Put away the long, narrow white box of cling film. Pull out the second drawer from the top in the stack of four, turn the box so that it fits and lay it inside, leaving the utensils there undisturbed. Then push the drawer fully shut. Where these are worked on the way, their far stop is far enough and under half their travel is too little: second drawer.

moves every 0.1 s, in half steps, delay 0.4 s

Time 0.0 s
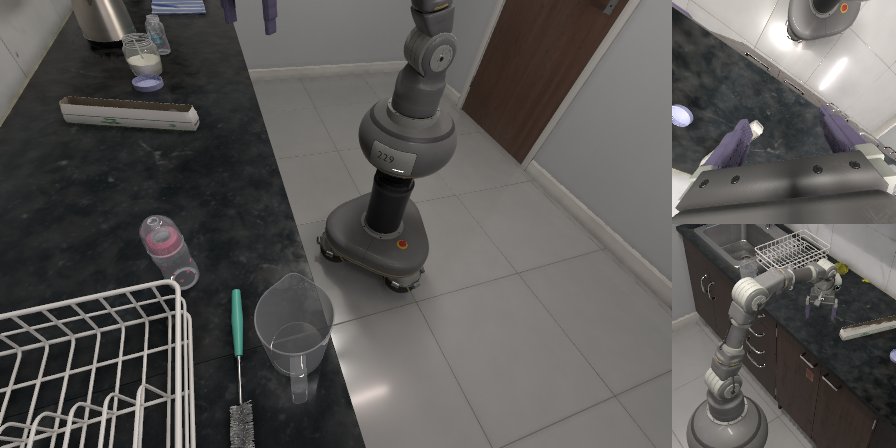C549 R457564441500600500589500455094e537496468

hold
R502500498
R506500496
R513500491500498502500
R521500483
R530500476500498504500
R538502469500498506500
R547504461499496508500
R555508454499494508500
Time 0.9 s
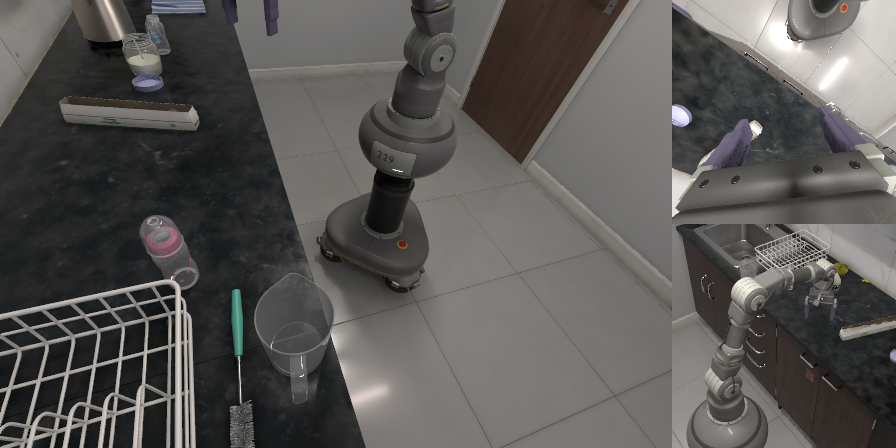C549 R459564440500600500589500455094e538495468

R560512446501492510500
R564516440501492512500
R567520435499490514500
R569524431499490516500
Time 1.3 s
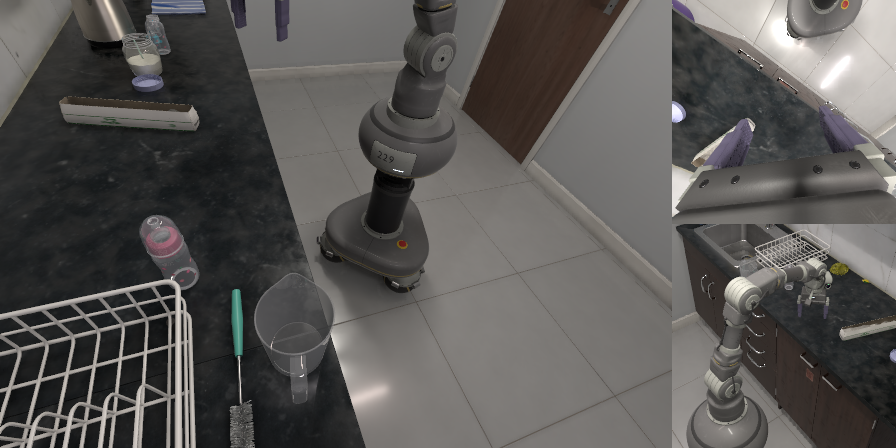C549 R464565435496600499590503457094e542494468

R569530427499488516500
R568536425501488518500
R568540423501488518500
R566542423499486520500
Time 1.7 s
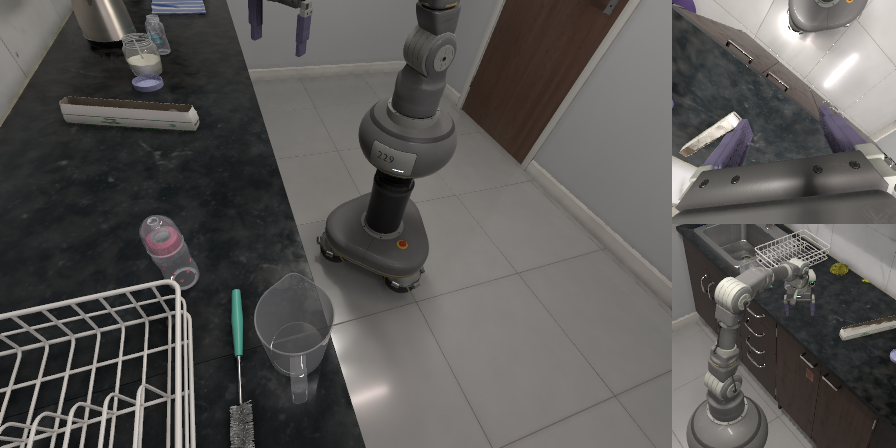C549 R475568425489599500592510461094e550491469

R564544422498486522500
R564548422498486522494
R562552422498484522500
R558554424498484522489
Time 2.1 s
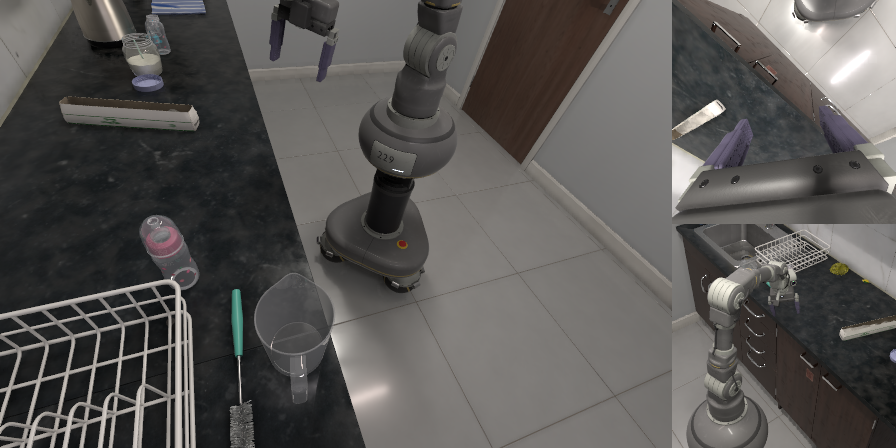C549 R487574411478597499592521468094e557490468

R556556424498484524500
R554558424498484524483
R554560422498484524500
R550562421498484524495
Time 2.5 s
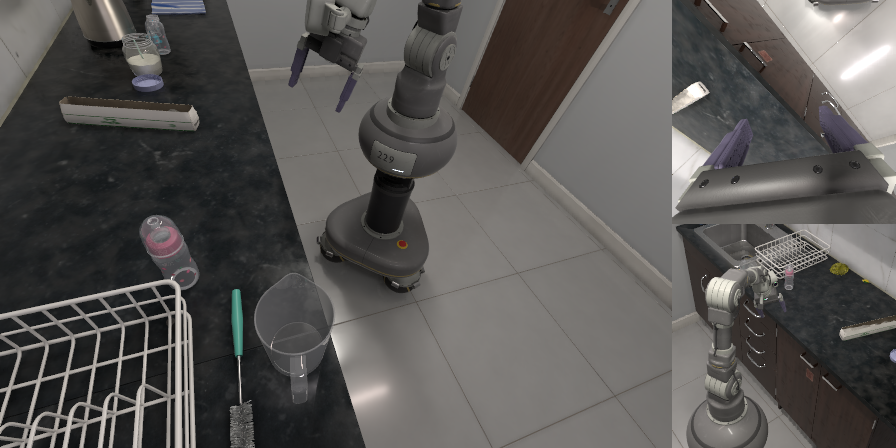C549 R496582400467594497592531475094e558490466

R548562423500482524500
R544566423500482524495
R542568423498482526500
R538572423498484526495
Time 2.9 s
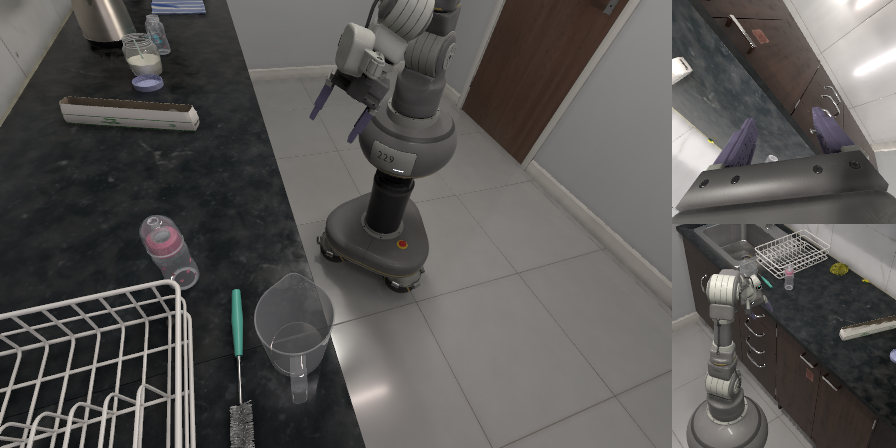C549 R504591388455589493588543482072e556492459

R536572424498484526500
R536574424498484524495e503556398
R531576426498484524500
R529578428498484524495
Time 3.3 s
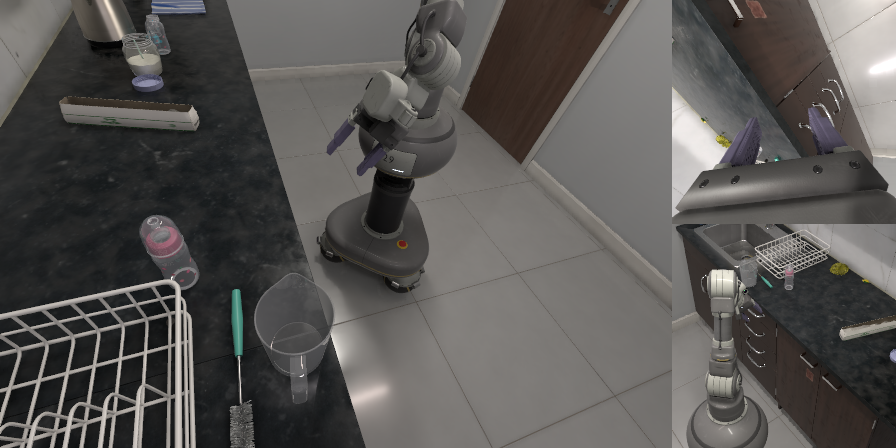C549 R511602375444582489583556491062e554496445

R525580428498484524500
R521580429500484524495
R517582431500484524500
R513584433500484524495
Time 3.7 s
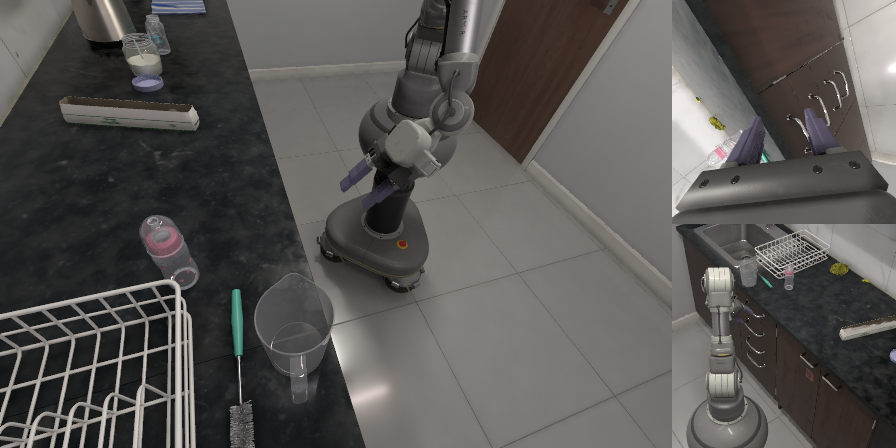C549 R517614363434573483575566498052e555505429

R511586435498486522500
R507588436498486522500
R504590438499486520500
R498592438499486520500
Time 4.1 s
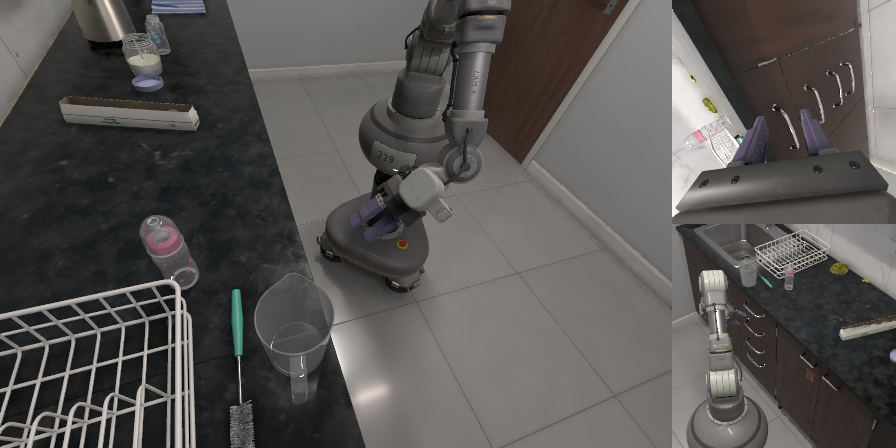C549 R520628351427564477565576504042e558518413

R492592439499488518500
R486590443499490518503
R480588448499490516500
R475584452499490514500e498610468
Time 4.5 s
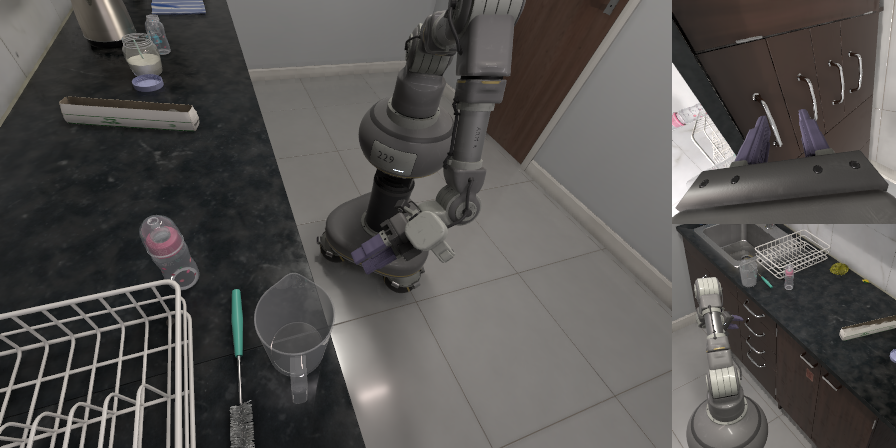C549 R522643340422555471556583508042e563534400

R469580456499492512500
R465572459499492512503
R460566465499494508495
R460556469
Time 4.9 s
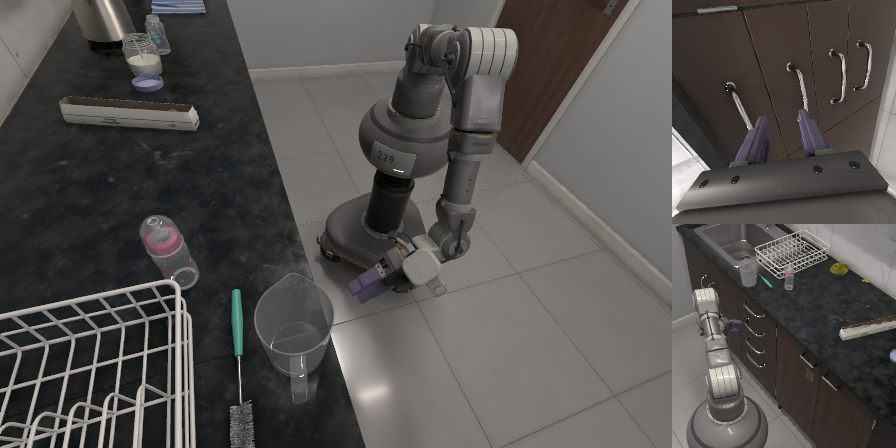C549 R520658331419548466547588511042e566553391

R460546475
R463534479
R469524486
R477514490
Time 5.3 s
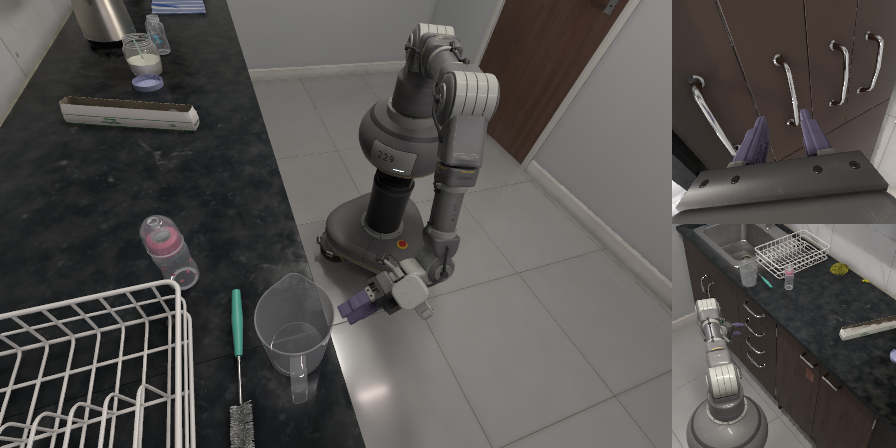C549 R515671323418543463541590513040e564573388

R484506495
hold
hold
hold
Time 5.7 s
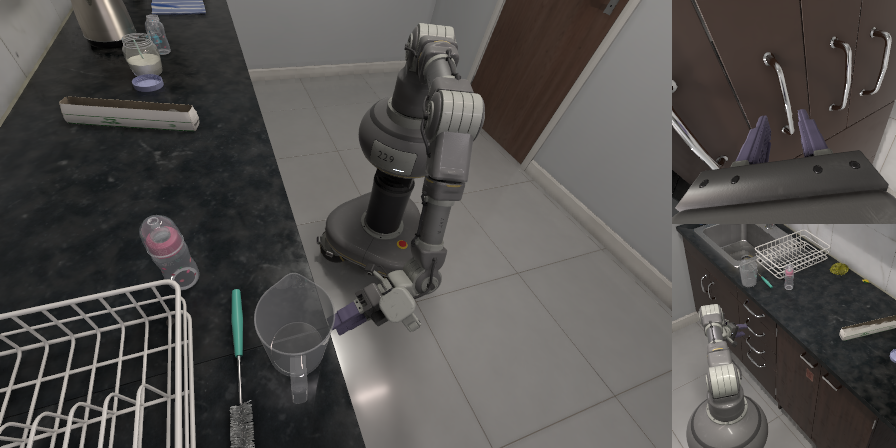C549 R510676320418543463541590513040e562580388

hold
R496500498
R494502498
R488506495
R484508493500500500503
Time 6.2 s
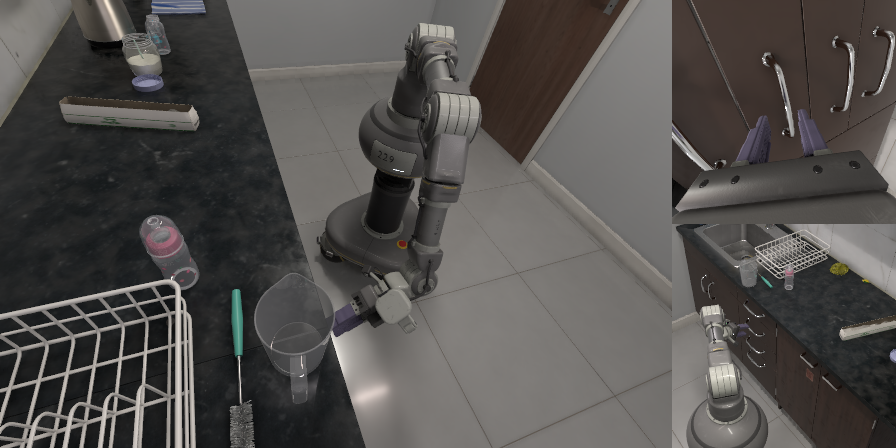C549 R509676320418543462541590513040e561580388

R481512491
R479514488
R477516488
R473514486500500500494
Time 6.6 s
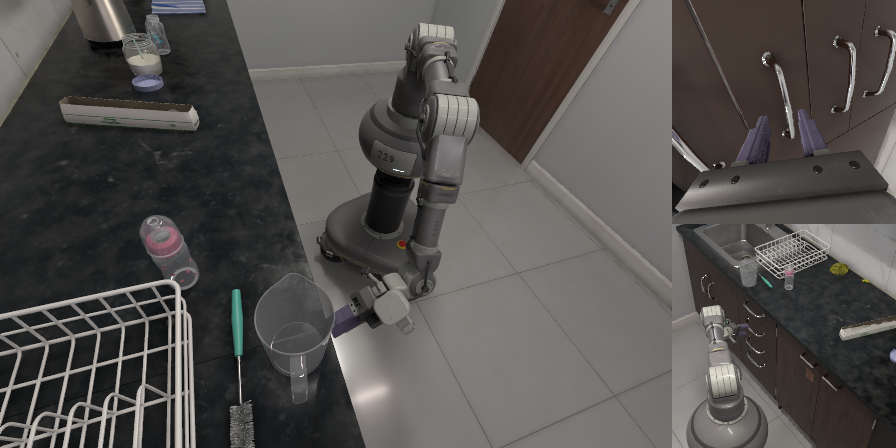C549 R507677320418543463541590513040e560581388

R473514488
R473514488
R475512488
R477512490
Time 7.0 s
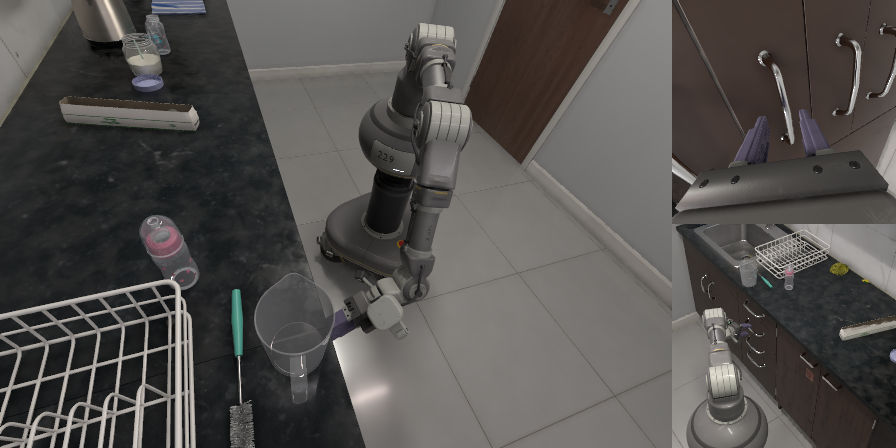C549 R504679318418543463541590513043e559585388

R483508491
R488506495
hold
R496500498
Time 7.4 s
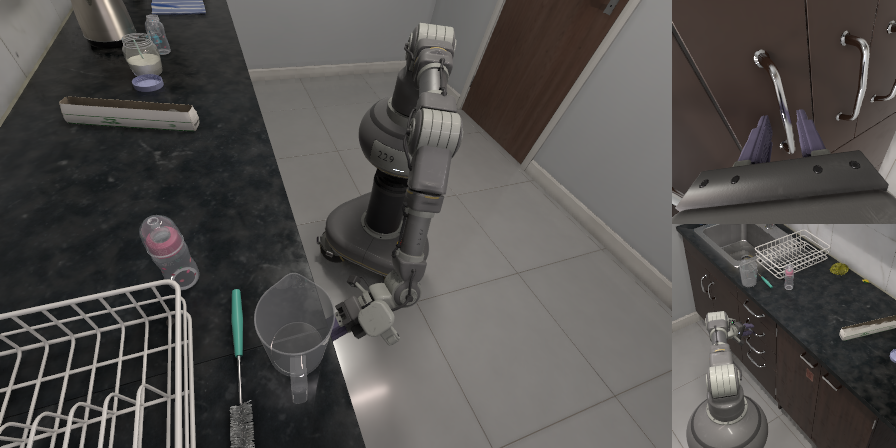C549 R499682316418543463541590513037e556590389

hold
R500500500500498500493
hold
hold
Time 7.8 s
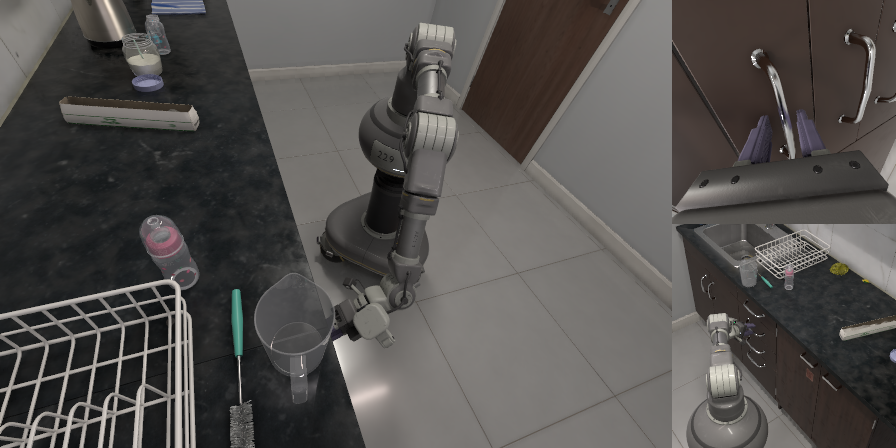C549 R497683315418543463541590513037e555592389

R500498500500500500504
R500498500500500500493
hold
hold
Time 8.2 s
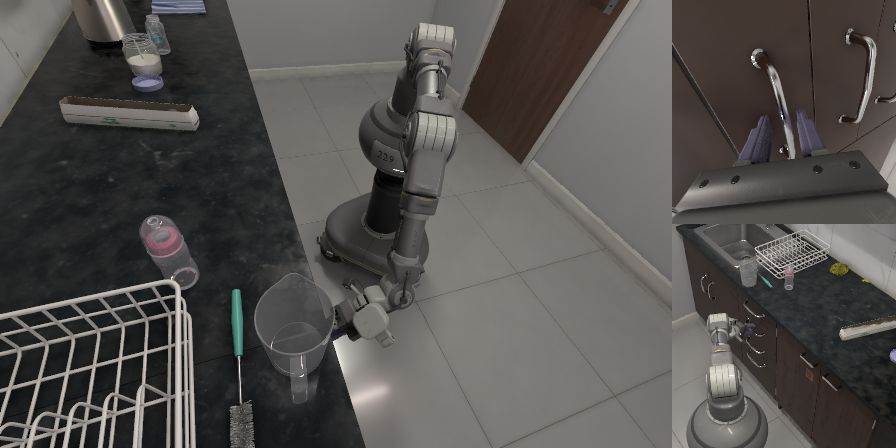C549 R497683315418543462541590513030e555592389

R500500500500500500504
R500500500500500500493
hold
hold
R500498500500500500504
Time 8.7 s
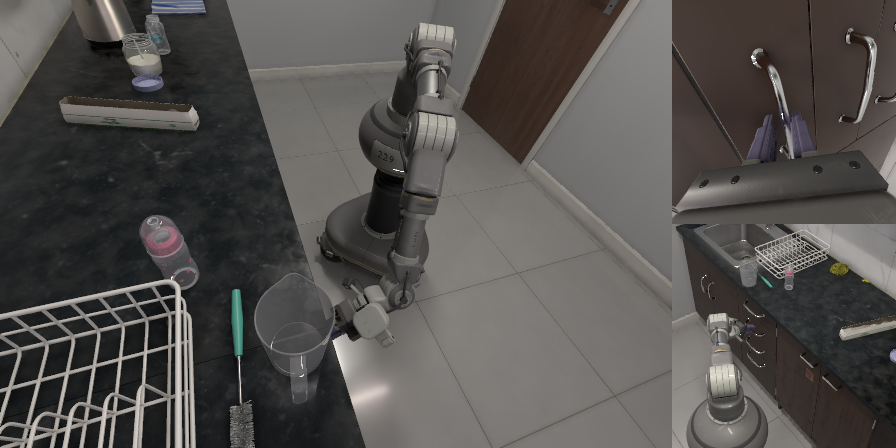C549 R497683315418543462541590513023e555592389

R498496500500500502494
hold
hold
hold
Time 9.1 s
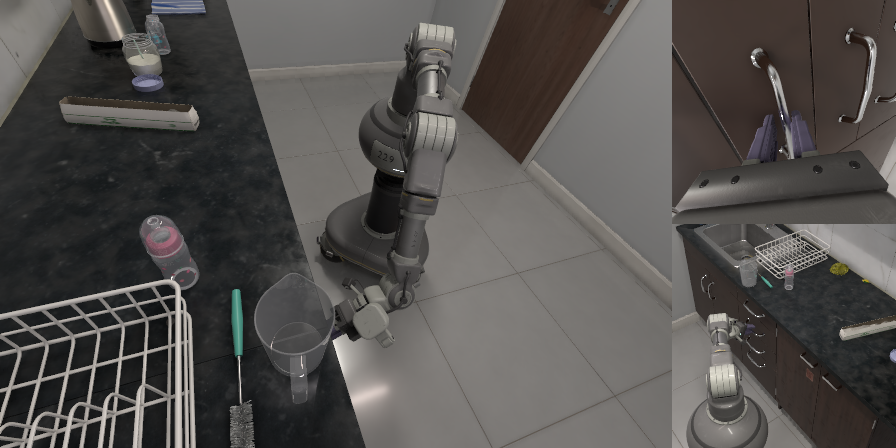C549 R497683315418543462541590514016e555593389

R498490500498500500496
hold
hold
R498490500500500502500
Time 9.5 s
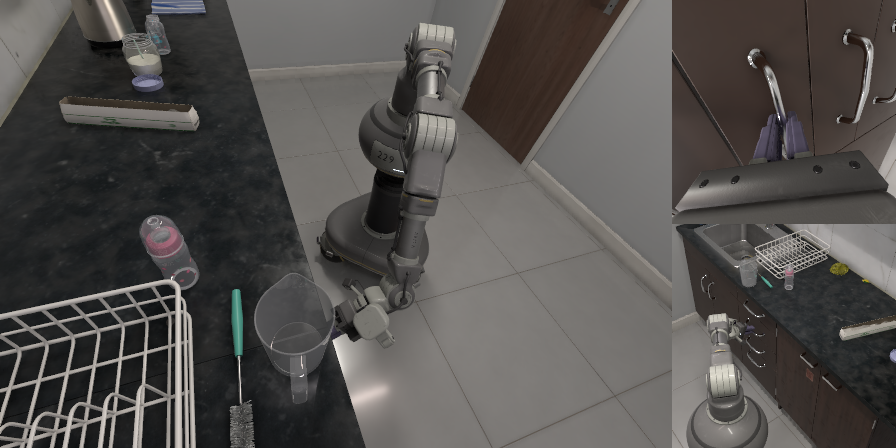C549 R498684315418543462541590514012e555593389

hold
hold
R500490500
R504490502
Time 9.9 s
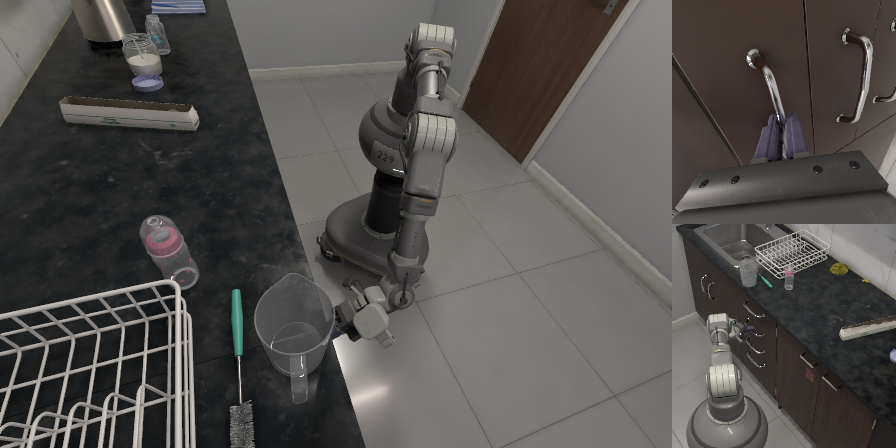C549 R498684315418543462542590513011e555593389

R512490505
R521490510
R535490513
R545490517
R555490520
R559490520
R561490520e526478496
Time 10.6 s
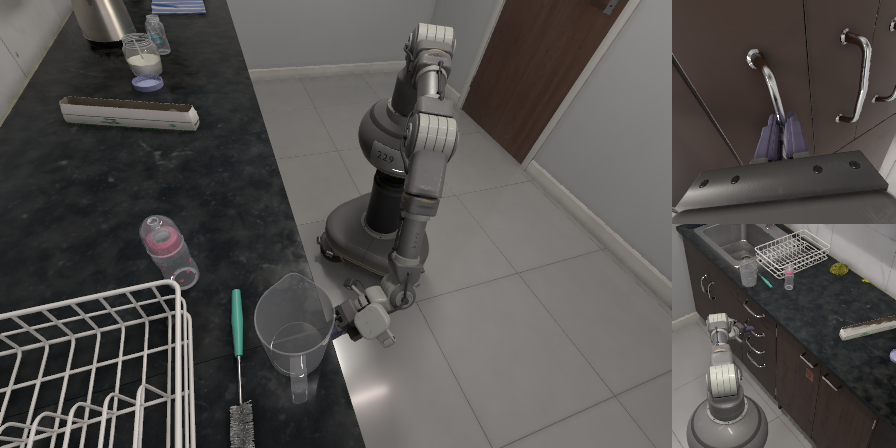C549 R499684315418543462541590513011e555592389

R561490520
R563492521
R563492523
R565492523
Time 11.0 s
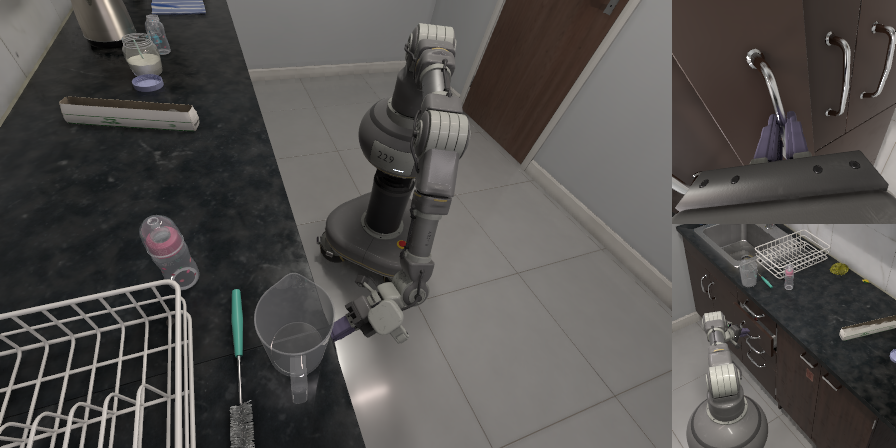C549 R508684318418543462541590513011e561589388

R565492523
R565492523
R565492523
R563492521
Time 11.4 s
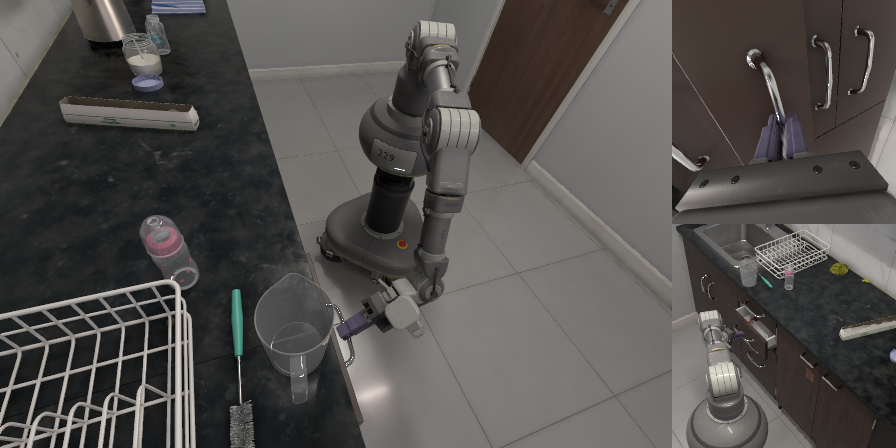C549 R516684321418543462541590513011e564587388

R563492521
R563492521
R565492521
R565492521
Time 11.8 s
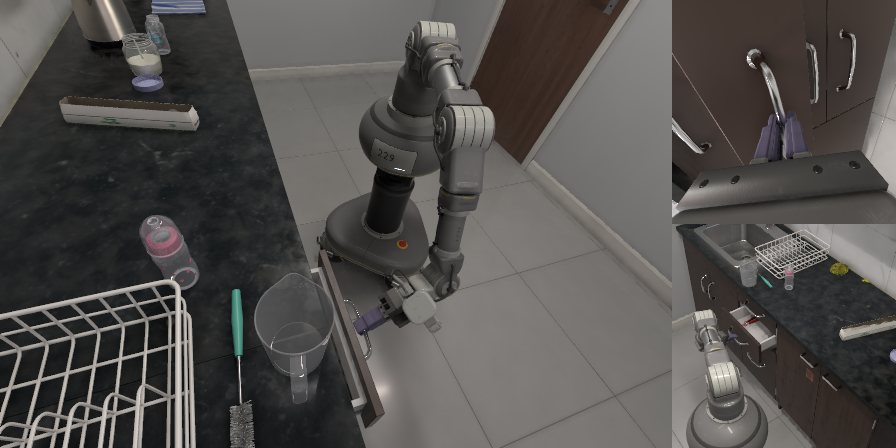C549 R526684324418542462541590513011e570585388

R565492521
R565492521
R565492521
R563492519
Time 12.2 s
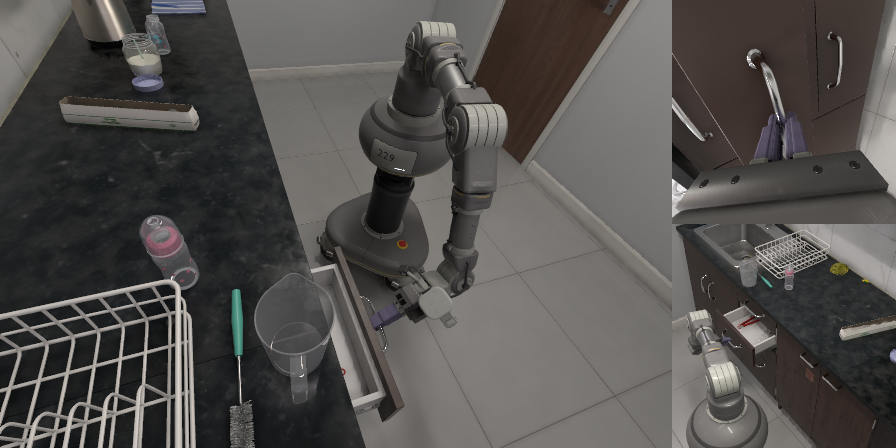C549 R537684328418542462541590513011e577584388

R561492518e526494504
R555492516
R551490516
R543490513
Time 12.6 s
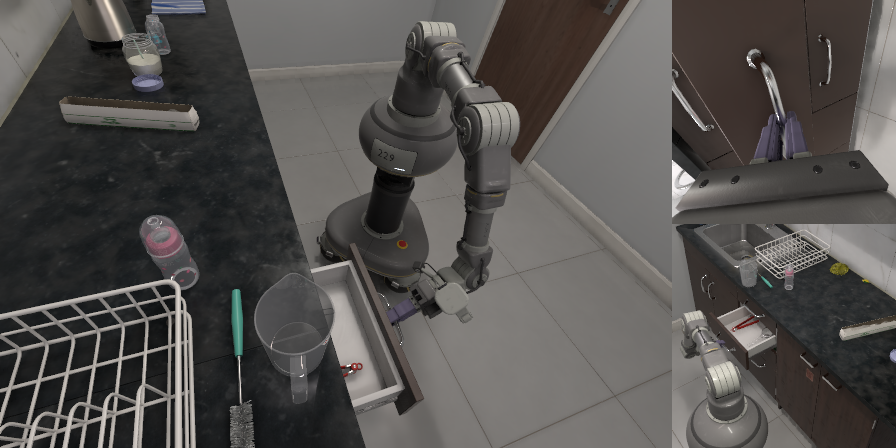C549 R547684331418542462541590513011e583583388

R539490511
R529490508
R522490506
hold
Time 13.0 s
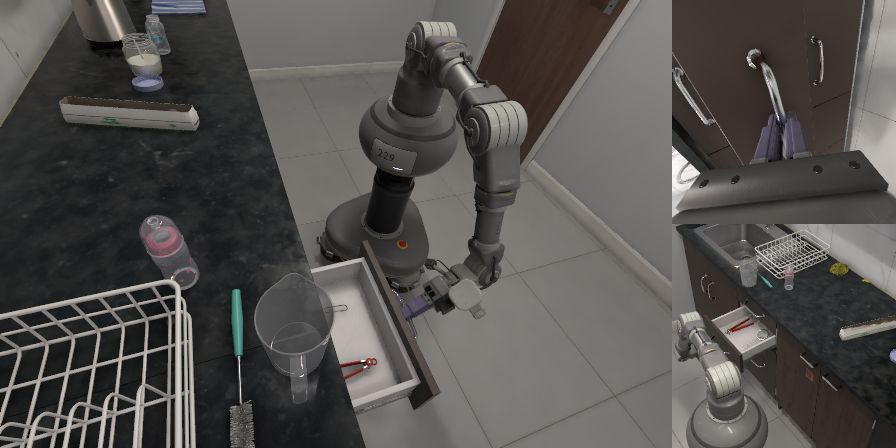C549 R555684333418542462541590513011e586583389

hold
hold
hold
R510490501
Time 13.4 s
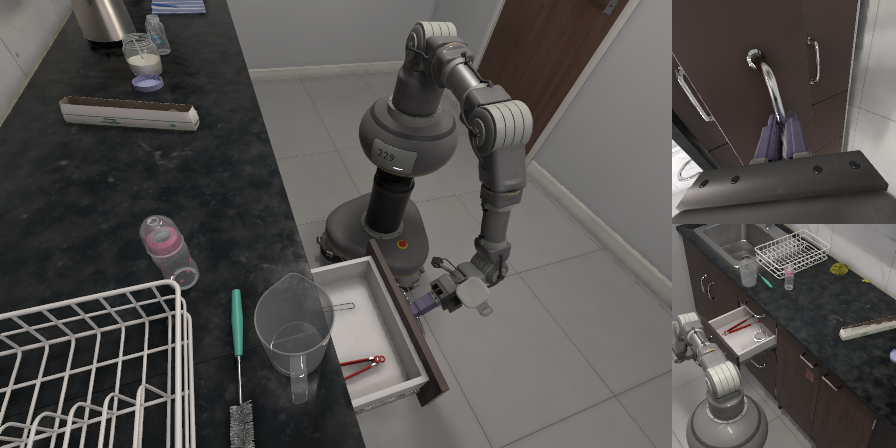C549 R558684335418543462541590513011e588583389

R516492503
R524492508
R531492510
R535492511
R539494513
R539494513
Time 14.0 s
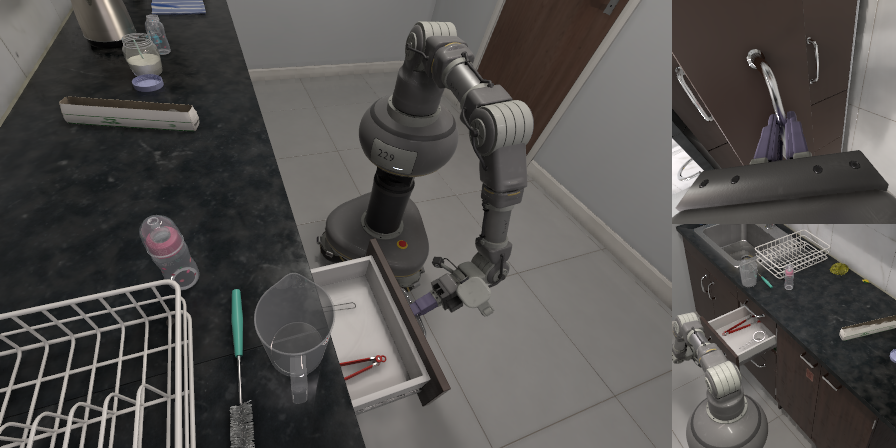C549 R559684335418543462541590513011e589583390

R539494513
R539494513
R537496513
R531496510
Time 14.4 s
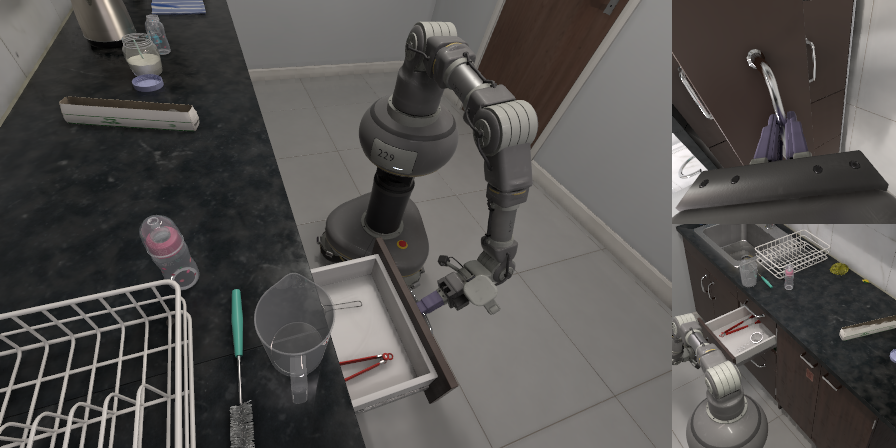C549 R564684336418543462541590513011e591583390

R525496508
hold
hold
R506496502
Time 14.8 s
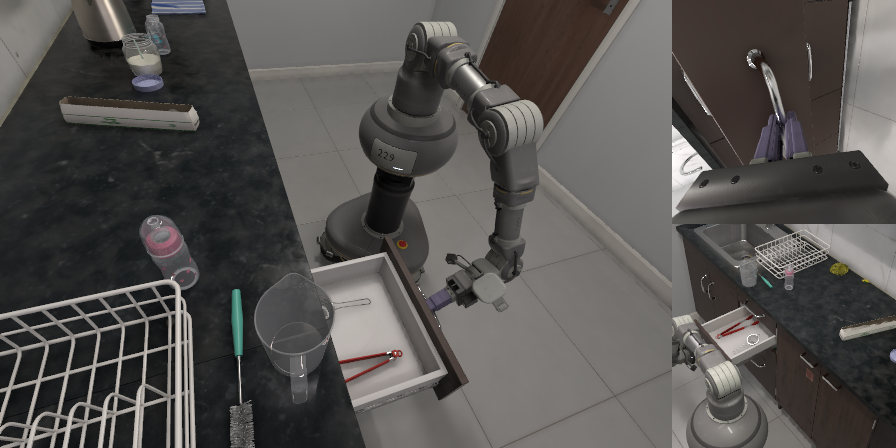C549 R570684338418542462541590513011e595584391

hold
hold
R508496503
R514496505
